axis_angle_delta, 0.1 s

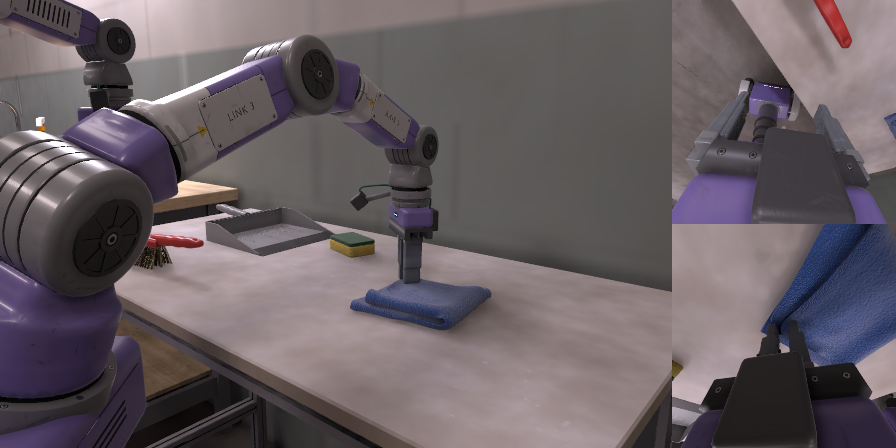R 488 -539 29, 0 0 -100, -99 -15 0, 17. L 493 -49 199, 0 0 -100, 0 -100 0, 94. Camera -418 -394 323, 98 -2 -22, -2 -100 -1

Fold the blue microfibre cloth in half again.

right position: -0.3 -0.1 0.0; rotation: -0.34 -0.90 0.27 0.1; gripper: 0.8
left position: 0.0 0.0 0.0
